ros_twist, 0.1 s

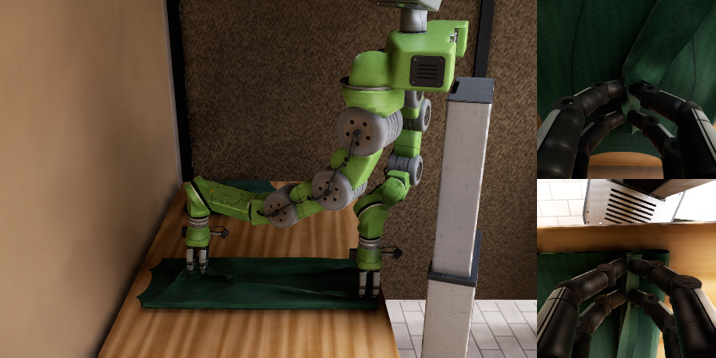R 108 5 836, 0 0 -100, -33 94 0, 0, tips 18 -6 147, 18 9 147, -18 8 147, -18 -8 147. L 610 82 856, 8 2 -100, -33 94 -1, 0, tips 18 9 147, 18 -7 146, -18 -8 147, -18 8 147. Base. Camera -154 1357 1731, 35 -86 -37, -93 -37 -3

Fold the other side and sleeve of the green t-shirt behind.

right_twist: {linear: {x: 0.007, y: -0.011, z: -0.017}, angular: {x: 0.00, y: 0.00, z: 0.00}}
right_gripper: {position: 0.000}
right_thumb: {thumb_x: 0.000, thumb_y: 0.000, thumb_z: 0.000}
right_index: {index_x: 0.000, index_y: 0.000, index_z: 0.000}
right_middle: {middle_x: 0.000, middle_y: 0.000, middle_z: 0.000}
right_ring: {ring_x: 0.000, ring_y: 0.000, ring_z: 0.000}
left_twist: {linear: {x: 0.006, y: -0.014, z: -0.039}, angular: {x: 0.02, y: 0.04, z: -0.01}}
left_gripper: {position: 0.000}
left_thumb: {thumb_x: 0.000, thumb_y: 0.000, thumb_z: 0.000}
left_index: {index_x: 0.000, index_y: 0.000, index_z: 0.000}
left_middle: {middle_x: 0.000, middle_y: 0.000, middle_z: 0.000}
left_ring: {ring_x: 0.000, ring_y: 0.000, ring_z: 0.000}
cmd_vel: {linear: {x: 0.000, y: 0.000}, angular: {z: 0.00}}
